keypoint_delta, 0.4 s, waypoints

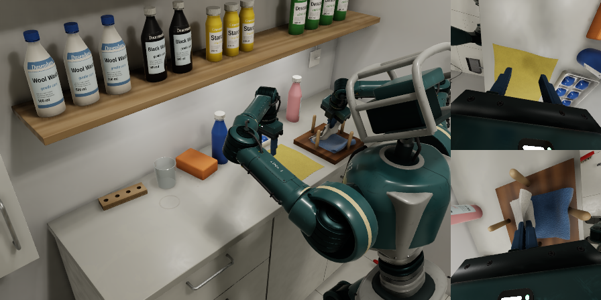R 427 812 1401, 2 93 38, 65 28 -71, 3. L 145 783 1181, 5 100 4, -68 0 73, 57. Base. Camera 916, 0 56 83, 100 0 0

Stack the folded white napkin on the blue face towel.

R533537463475482526467486534 L500500500 B500500500
